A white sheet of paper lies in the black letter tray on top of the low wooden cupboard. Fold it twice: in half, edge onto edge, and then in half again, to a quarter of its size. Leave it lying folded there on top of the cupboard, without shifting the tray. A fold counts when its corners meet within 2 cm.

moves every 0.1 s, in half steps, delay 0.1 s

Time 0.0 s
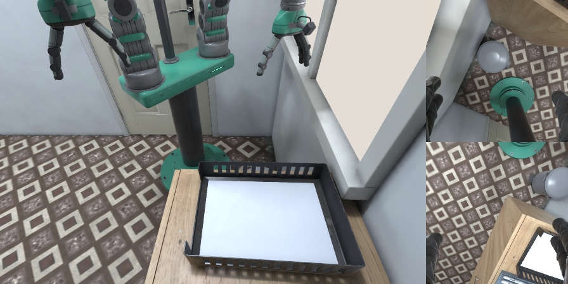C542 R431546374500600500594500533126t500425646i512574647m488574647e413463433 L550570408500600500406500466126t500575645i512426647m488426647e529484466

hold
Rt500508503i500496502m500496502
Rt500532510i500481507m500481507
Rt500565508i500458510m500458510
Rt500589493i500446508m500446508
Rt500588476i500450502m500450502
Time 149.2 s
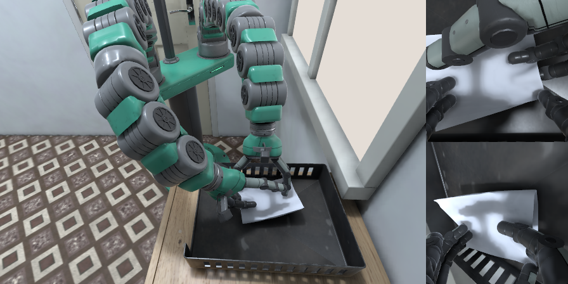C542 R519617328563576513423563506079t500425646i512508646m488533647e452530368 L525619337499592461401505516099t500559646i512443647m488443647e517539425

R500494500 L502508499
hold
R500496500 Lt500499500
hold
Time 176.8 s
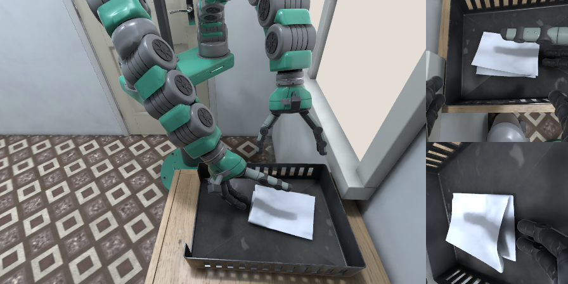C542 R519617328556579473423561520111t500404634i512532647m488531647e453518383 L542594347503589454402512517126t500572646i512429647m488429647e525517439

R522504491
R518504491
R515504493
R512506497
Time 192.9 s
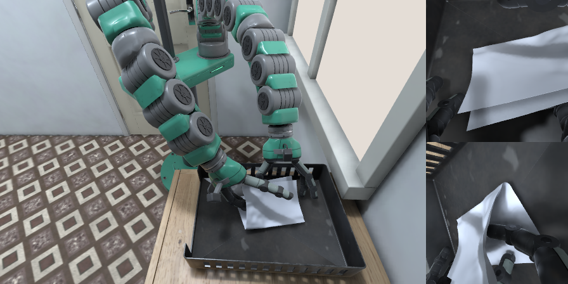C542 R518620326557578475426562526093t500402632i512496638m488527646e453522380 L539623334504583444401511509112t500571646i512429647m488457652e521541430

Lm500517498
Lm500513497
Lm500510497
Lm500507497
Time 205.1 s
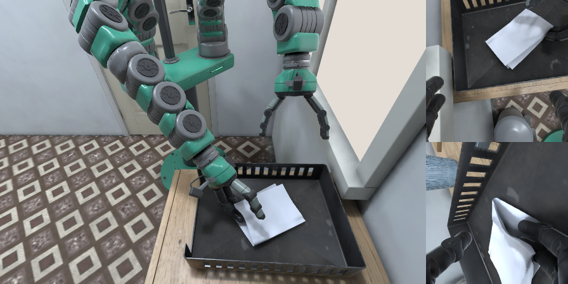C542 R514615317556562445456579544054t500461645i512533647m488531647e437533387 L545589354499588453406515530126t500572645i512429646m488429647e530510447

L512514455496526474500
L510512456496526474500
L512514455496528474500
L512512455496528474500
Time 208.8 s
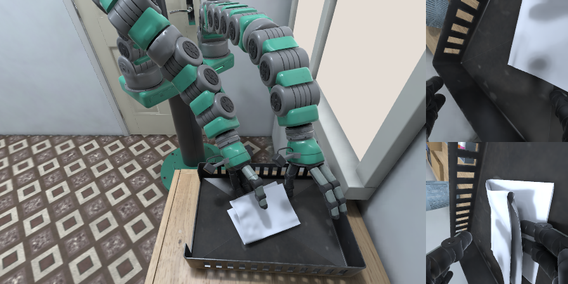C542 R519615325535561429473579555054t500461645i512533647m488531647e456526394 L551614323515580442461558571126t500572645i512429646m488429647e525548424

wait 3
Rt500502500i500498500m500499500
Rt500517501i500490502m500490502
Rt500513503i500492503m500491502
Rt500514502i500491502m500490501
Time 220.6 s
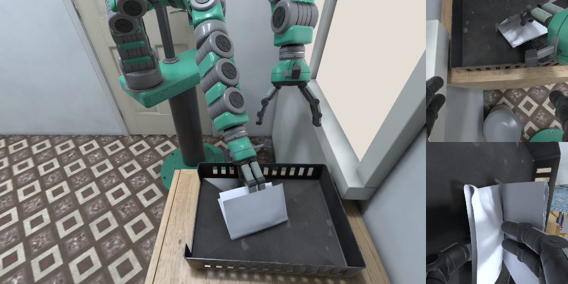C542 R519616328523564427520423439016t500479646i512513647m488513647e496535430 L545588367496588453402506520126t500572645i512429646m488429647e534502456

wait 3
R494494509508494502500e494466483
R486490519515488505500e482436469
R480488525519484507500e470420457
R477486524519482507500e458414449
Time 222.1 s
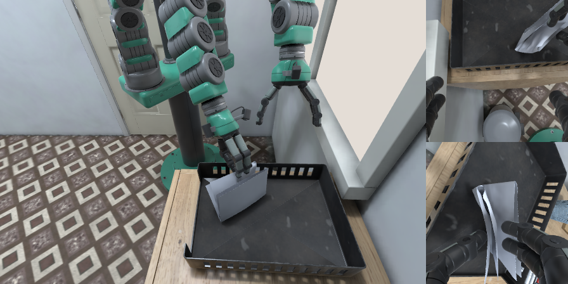C542 R510601340531579447539439431017t500479646i512513647m488513647e478502421 L545588367496588453402506520126t500572645i512429646m488429647e534502456

hold
R497502499501500502500
hold
hold
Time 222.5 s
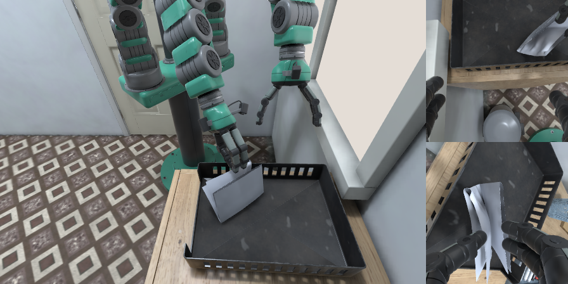C542 R508599341530580448540440431017t500479646i512513647m488513647e478501423 L545588367496588453402506520126t500572645i512429646m488429647e534502456

R500500500
hold
hold
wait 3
R502510496
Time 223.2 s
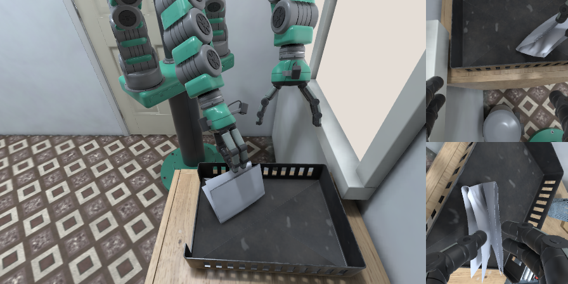C542 R508599341530580448540440431017t500479646i512513647m488513647e478501423 L545588367496588453402506520126t500572645i512429646m488429647e534502456

R505518492
R506522491
R507520489
R508520486
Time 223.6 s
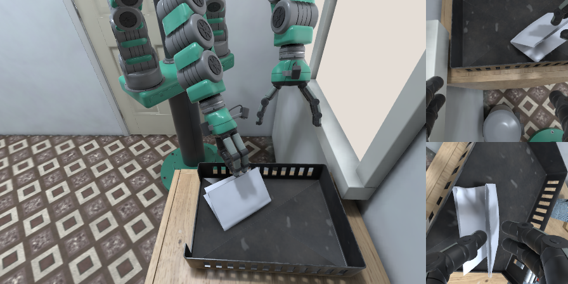C542 R509602339530580448540440431017t500479646i512513647m488513647e479502420 L545588367496588453402506520126t500572645i512429646m488429647e534502456

R511518484
R514516481
R514514481
R509510487
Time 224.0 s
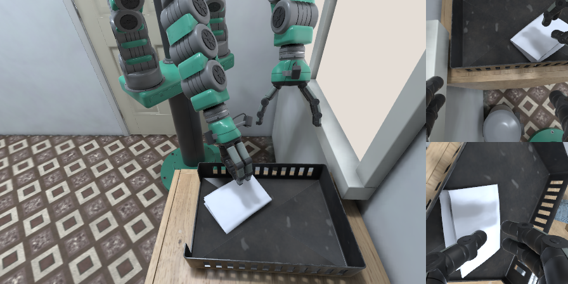C542 R511606336530580448540440431017t500479646i512513647m488513647e480506416 L545588367496588453402506520126t500572645i512429646m488429647e534502456

hold
hold
hold
R502498499501502497500t500503500i500503500m500503500
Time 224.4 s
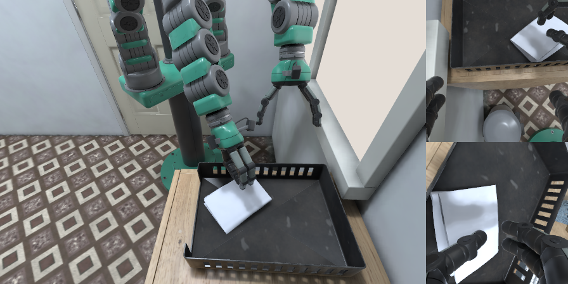C542 R512607335530580448540440431017t500479646i512513647m488513647e480507415 L545588367496588453402506520126t500572645i512429646m488429647e534502456

R502494499508518490500t500497500i500509500m500509500
R502492499517536482500t500491500i500514500m500514500
R499492498524548478500t500485500i500518500m500518500
R500494500526554474500t500482500i500519500m500519500 L500500500
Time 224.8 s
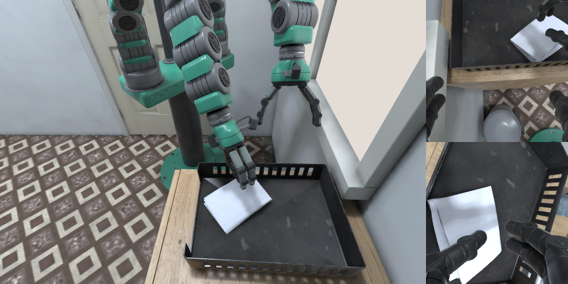C542 R512606334529581449527442423026t500477646i512520647m488520647e482508417 L545588367496588453402506520126t500572645i512429646m488429647e534502456

R501494494528558473500t500482500i500520500m500520500
R501498487530560469500t500481500i500520500m500520500
R504502476530562469500t500483500i500518500m500518500
R506508465530562469500
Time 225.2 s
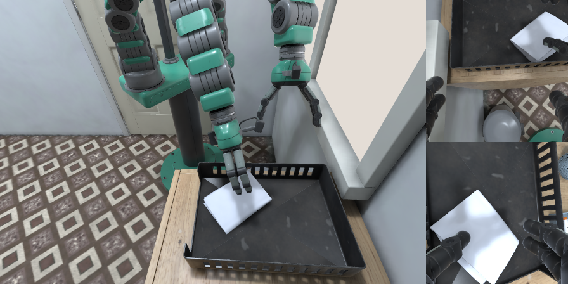C542 R513605334524586454482458411069t500456646i512542647m488542647e484511418 L545588367496588453402506520126t500572645i512429646m488429647e534502456

R510510456529562467500
R508510452529562467500
R506508458525552472500
R504506476514528481500
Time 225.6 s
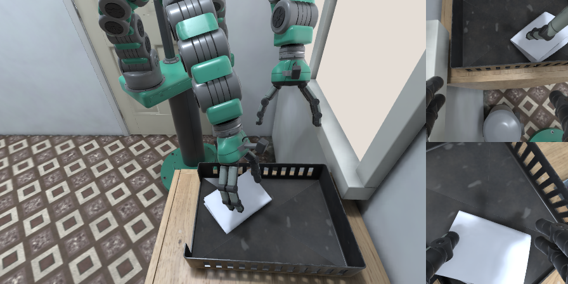C542 R514607326524589462437484424092t500445646i512554647m488554647e479515405 L545588367496588453402506519126t500572645i512429646m488429647e534502456

R501500490
hold
hold
hold
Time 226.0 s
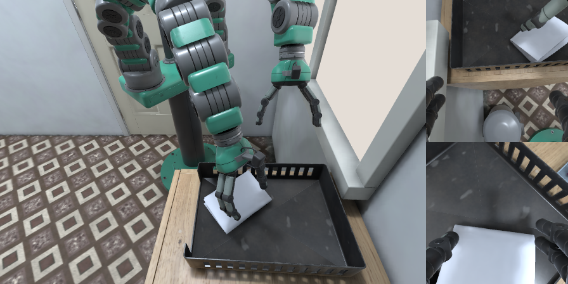C542 R514608323526590465427494432092t500445646i512554647m488554647e476516400 L545588367496588453402506520126t500572645i512429646m488429647e534502456

hold
R502500499
hold
hold
hold
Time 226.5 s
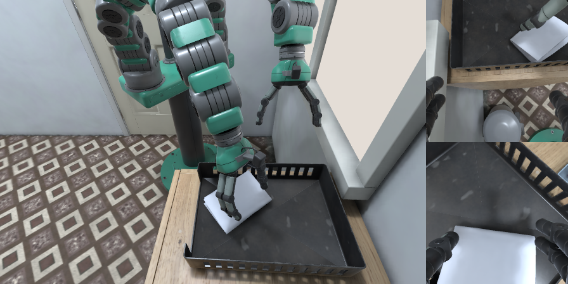C542 R515608323526590465427494432092t500445646i512554647m488554647e476516400 L545588367496588453402506520126t500572645i512429646m488429647e534502456

R500528500
R500554500502500499500
R500560500
R500548500
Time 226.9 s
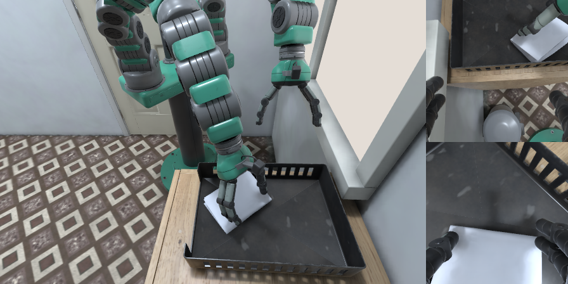C542 R515615323527590465427495431092t500445646i512554647m488554647e476519398 L545588367496588453402506520126t500572645i512429646m488429647e534502456

R500534500
R500526500
R500520500
R498518501e498516501
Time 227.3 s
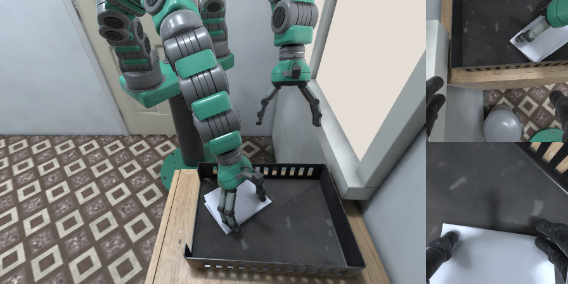C542 R515622323527590465427495432092t500445646i512554647m488554647e477524396 L545588367496588453402506520126t500572645i512429646m488429647e534502456

R499512503
hold
R500506500
R500506500
Rt500499499
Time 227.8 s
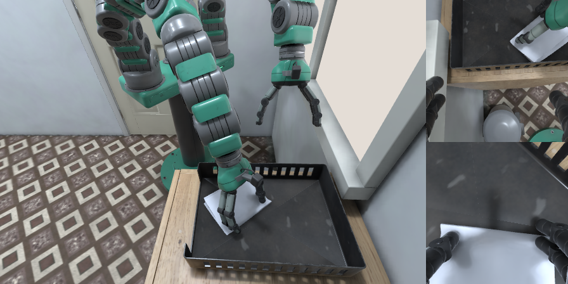C542 R515623323527590465427495432092t500445646i512554647m488554647e477526396 L545588367496588453402506520126t500572645i512429646m488429647e534502456

hold
R500502500
R500486500
R500468500
R500454500498502501500
R500454500t500500501
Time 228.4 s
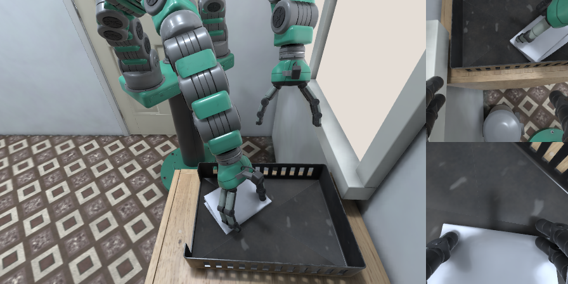C542 R515620323527590465427495432092t500445645i512554647m488554647e477524397 L545588367496588453402506520126t500572645i512429646m488429647e534502456

R500472500
R499490498
hold
hold
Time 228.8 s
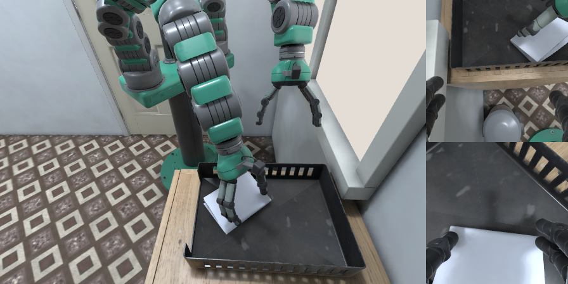C542 R515614323526590464427494432092t500445646i512554647m488554647e477520399 L545588367496588453402506520126t500572645i512429646m488429647e534502456

hold
hold
hold
hold
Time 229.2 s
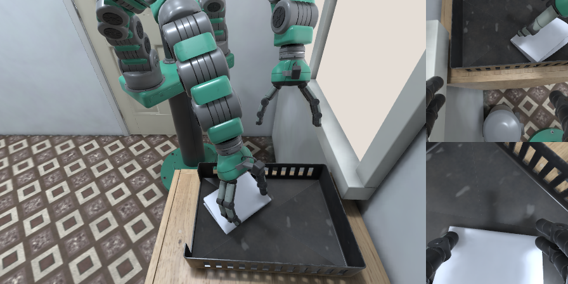C542 R515614323526590464427494432092t500445646i512554647m488554647e477520399 L545588367496588453402506520126t500572645i512429646m488429647e534502456

R512506511511504507500
R520508520523510514500
R523506521528514518500
R519506519530516517500
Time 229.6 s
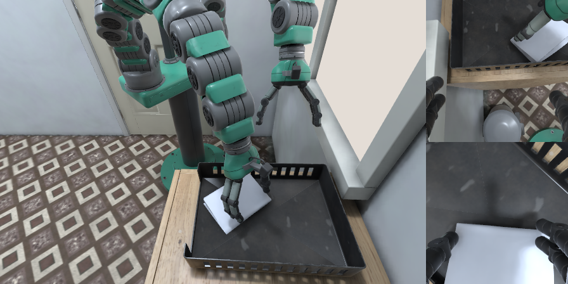C542 R517615326518594473424496435092t500445646i512554647m488554647e477521396 L545588367496588453402506519126t500572645i512429646m488429647e534502456

R520508516530516517500
R519510514527516516500
R511518510520512513500e519534455
R504526507514508508500e518526472
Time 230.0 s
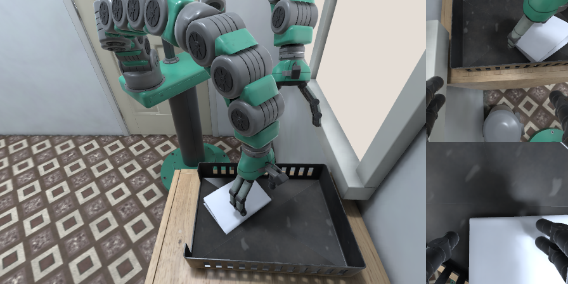C542 R521617330504599490417497444092t500445646i512554647m488554647e479528384 L545588367496588453402506519126t500572645i512429646m488429647e534502456

R502528503e509522485
R501524502
R502520499
R501516502
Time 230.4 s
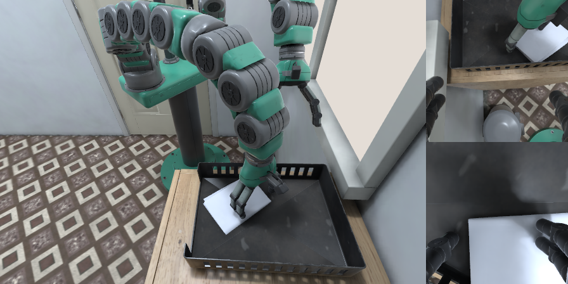C542 R521623331502600494416498445092t500445646i512554647m488554647e481532380 L545588367496588453402506520126t500572645i512429646m488429647e534502456

R500510500
hold
hold
hold
R501492502503500501500i500499500m500499500
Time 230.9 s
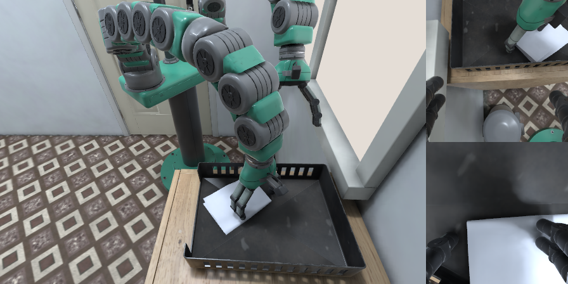C542 R521624330502600494416498445093t500445646i512554647m488554647e481533380 L545588367496588453402506520126t500572645i512429646m488429647e534502456

R504476502504500502500
R505464504504500502500
R504466502504500502500
R501478502
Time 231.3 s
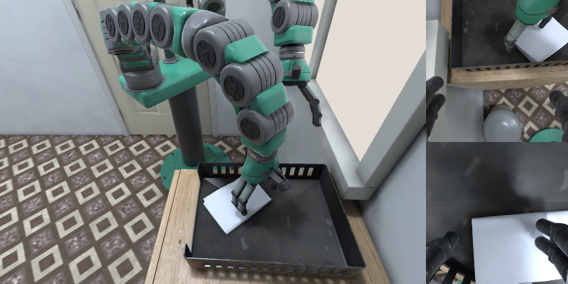C542 R522619331501600496416499445092t500445646i512554647m488554647e481532379 L545588367496588453402506520126t500572645i512429646m488429647e534502456

hold
hold
hold
R523502514
R542506528501502497500
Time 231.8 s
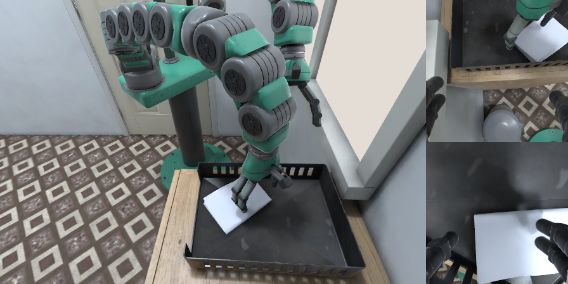C542 R522617331500600497416499445092t500445646i512554647m488554647e481531379 L545588367496588453402506520126t500572645i512429646m488429647e534502456

R542516528
R521526515e510518505
R509528506e503520501 L500500500
R502524503e500514500
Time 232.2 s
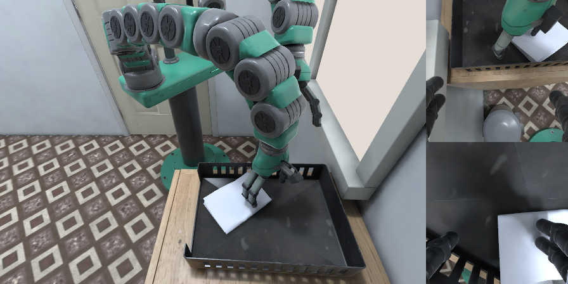C542 R529620336501600497416500446092t500445646i512554647m488554647e486533381 L545588367496588453402506520126t500572645i512429646m488429647e534502456

R500520500
R500518500
hold
Ri500501500
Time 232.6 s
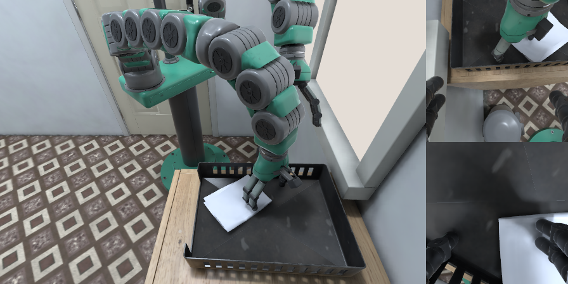C542 R529624336501600497416499446092t500445646i512553647m488554646e486536381 L545588367496588453402506520126t500572645i512429646m488429647e534502456

Rm500500501
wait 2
R500492500t500500499
R501476502
R501464502
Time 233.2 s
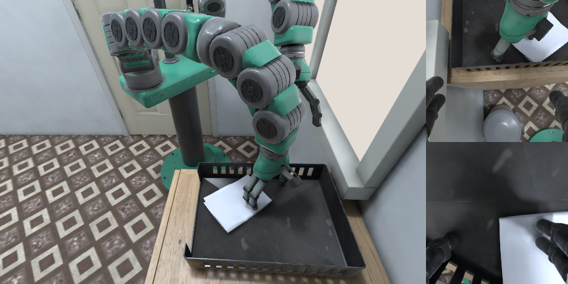C542 R529623336501600497416499446092t500445645i512554647m488554647e486535381 L545588367496588453402506520126t500572645i512429646m488429647e534502456

R501464502
R500478500
R502492499
Rt500500501
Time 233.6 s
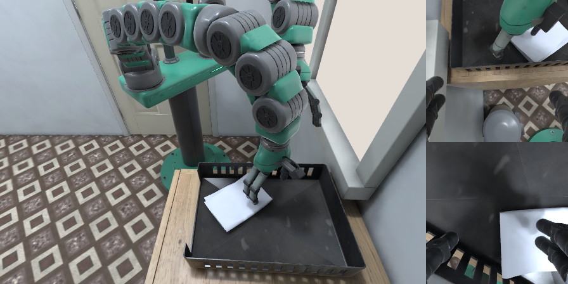C542 R529617336501600497416500446092t500445645i512554647m488554647e486531382 L545588367496588453402506520126t500572645i512429646m488429647e534502456

hold
R503500501498502501500 L501500502
R513500506498514501500 L505500511
R527500509498526501500 L511500521
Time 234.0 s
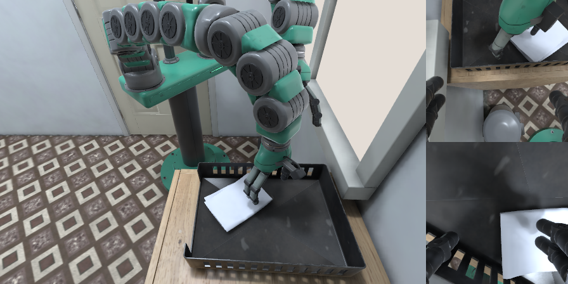C542 R530617336501600497415499448092t500445646i512554647m488554647e486531382 L545589367496588453402506520126t500572645i512429646m488429647e534502457

R530504510498532501500 L515500528
R527508509498532501500 L516500525
R518518505498520501500 L511502517
R508524502
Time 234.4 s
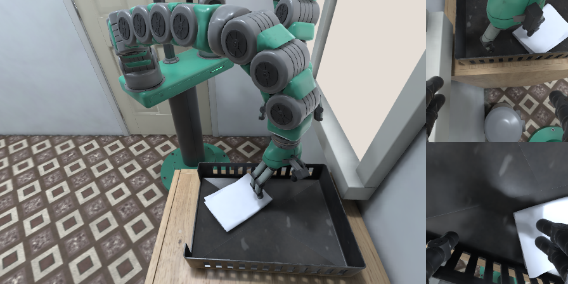C542 R536618338499600496406498467092t500445646i512554647m488554647e491532384 L548588372496588453402506519126t500572645i512429646m488429647e536500461

R502524499e498518497
R499520498
R499520498
R501518502
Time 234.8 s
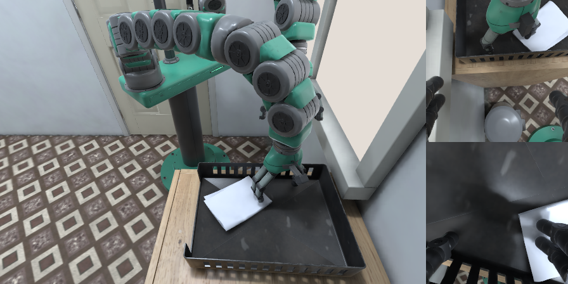C542 R536623338499600496405498468092t500445646i512554647m488554647e492536383 L548588373496588453402506520126t500572645i512429646m488429647e537500461

R501510502m500500499
hold
R498508501i500499500
Rm500499500 L500500500
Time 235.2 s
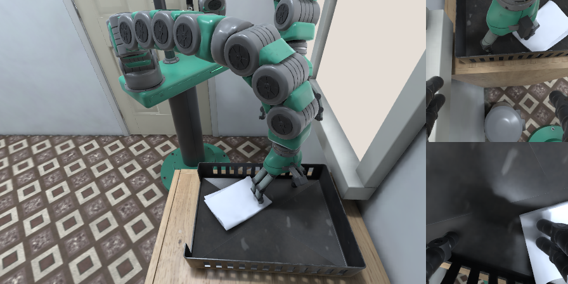C542 R536624338500600496405499468093t500445646i512555647m488555646e492537383 L548588373496588453402506520126t500572645i512429646m488429647e537500461

hold
Rm500498500
R501504502m500498501
R501488502
R501470502500500500500
R503454501496498498500
